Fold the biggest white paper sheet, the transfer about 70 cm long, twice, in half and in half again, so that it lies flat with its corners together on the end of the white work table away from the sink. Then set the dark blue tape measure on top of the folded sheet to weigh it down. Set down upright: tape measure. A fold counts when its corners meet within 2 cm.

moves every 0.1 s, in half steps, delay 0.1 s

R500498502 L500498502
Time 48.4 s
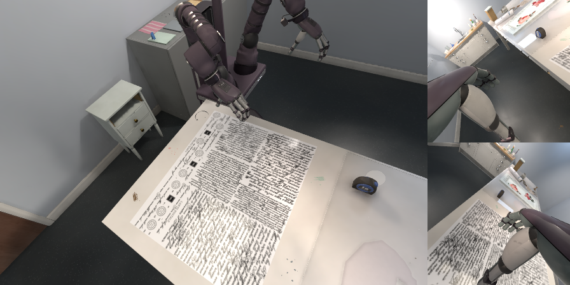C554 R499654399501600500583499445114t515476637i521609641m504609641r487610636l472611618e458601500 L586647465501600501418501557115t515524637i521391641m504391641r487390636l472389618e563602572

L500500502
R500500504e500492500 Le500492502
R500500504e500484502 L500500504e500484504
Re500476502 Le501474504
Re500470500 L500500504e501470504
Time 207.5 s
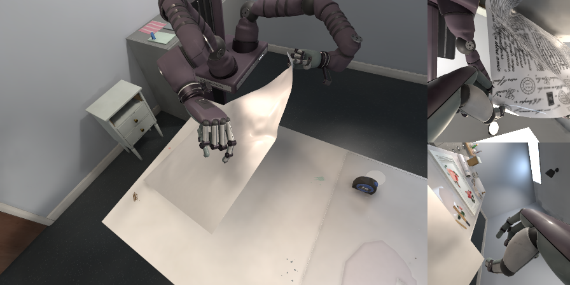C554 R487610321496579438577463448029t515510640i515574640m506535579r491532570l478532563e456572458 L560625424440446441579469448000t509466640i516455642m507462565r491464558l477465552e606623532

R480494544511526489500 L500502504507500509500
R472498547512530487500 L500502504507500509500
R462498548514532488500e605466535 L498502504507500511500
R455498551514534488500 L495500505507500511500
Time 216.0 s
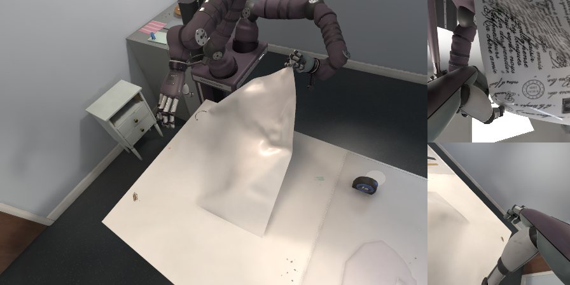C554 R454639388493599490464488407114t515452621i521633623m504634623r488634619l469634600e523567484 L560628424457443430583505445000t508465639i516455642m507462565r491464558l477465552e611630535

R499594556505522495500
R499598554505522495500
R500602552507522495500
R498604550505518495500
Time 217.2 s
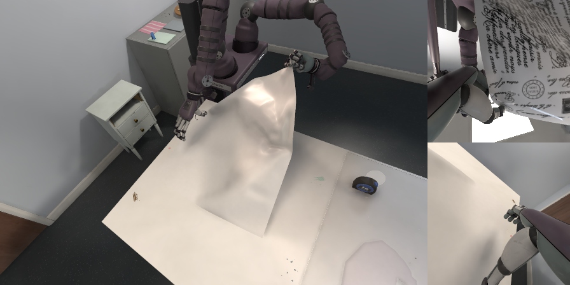C554 R453693411498600497442497418114t515452621i521633623m504634623r488634619l469634600e495561473 L560628424457443430583505445000t508465639i516455642m507462565r491464558l477465552e611630535

R496570516500504500500
R499558510
R499546506
R500536502e395546483
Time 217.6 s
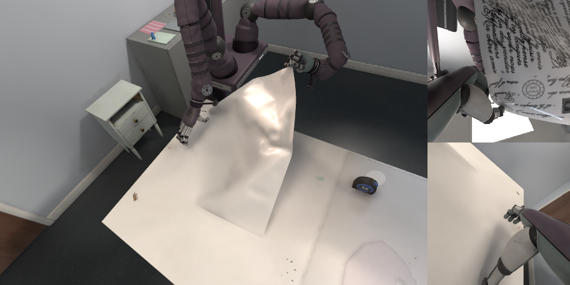C554 R453707414498600497441497420114t515452621i521633623m504634623r488634619l469634600e456568465 L560628424457443430583505445000t508465639i516455642m507462565r491464558l477465552e611630535

R500528502
R500522502
R500516502
R500512502
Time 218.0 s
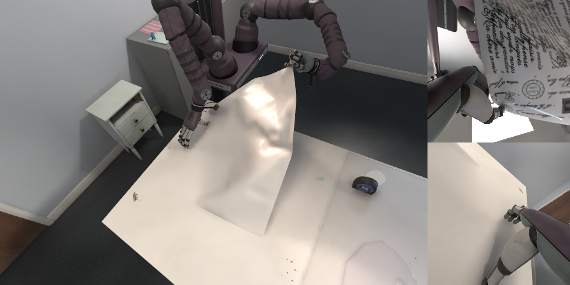C554 R453712414498600497441497420114t515452621i521633623m504634623r488634619l469634600e447573463 L560628424457443430583505445000t508465639i516455642m507462565r491464558l477465552e611631535

hold
hold
hold
hold
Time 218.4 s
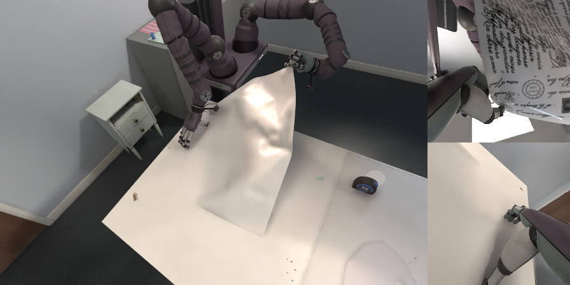C554 R453714413498600498441497420114t514452620i521633623m504634623r488634619l469634600e444575462 L560628424457443430583505445000t508465639i516455642m507462565r491464558l477465552e611631535

Rt501500500
Rm501500501
Rt501500499
R498502502 L500500502
R496502498 L502506500
R493500491t502500500 L502514498500500502500
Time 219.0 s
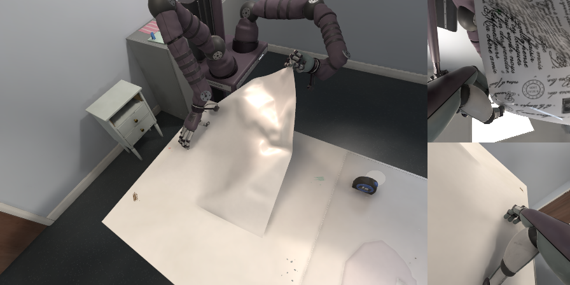C554 R453714413498600497441497420114t515452619i521633623m504634623r488634619l469634600e444575462 L560628424457443430583505445000t508465639i516455642m507462565r491464558l477465552e611631535

R490500483 L504520497502500502500
R487500476t502500501 L506526497
R487500474500498498500t501500501 L507530495502500502500e499528494
R487500474 L507532495
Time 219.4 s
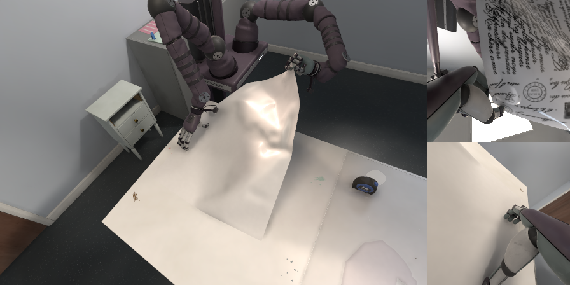C554 R452714410498600497441497419114t516452619i521633623m505633623r488634619l469634600e443576462 L561631423458443429583507445000t508465639i516455642m507462565r491464558l477465552e610633534

R485500472t500501501m499500501 L509536493501500504500
R483500472 L509538493
R482500470500500500500 L509540491502500502500
R482500468 L509540491502498502500
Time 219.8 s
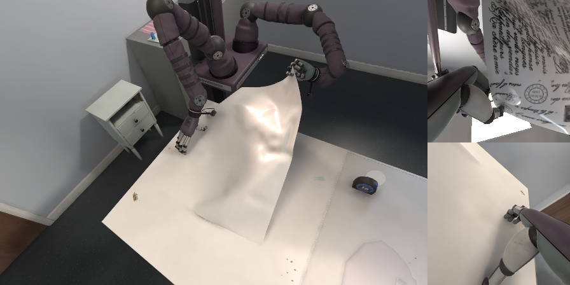C554 R449713405498600497442497419114t515452620i521633623m504634623r488634619l469634600e442577462 L562638421459443429583509445000t508465639i516455642m507462565r491464558l477465552e610639532

R482500468500498500500 L511542493
R480500467 L513542494502500502500
R480500469 L513542492502500502500
R480502469500500498500t500501501 L511540493503500504500
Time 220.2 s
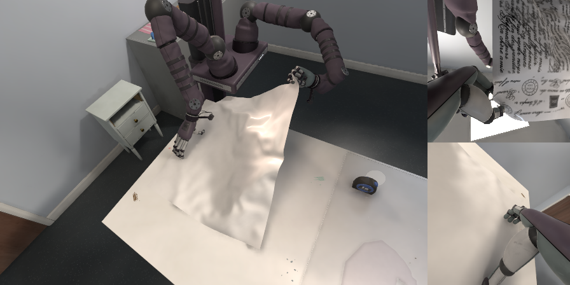C554 R446713399498600497443496418114t516452620i521633623m504633624r488634619l469634600e440579461 L564645419460443428583510445000t508465639i516455642m507462565r491464558l477465552e608644530

R482502470m500502500 L509540491
R483502472 L509536493
R487502474500498498500m500503500 L509534493502500502500
R487502478 L509530493
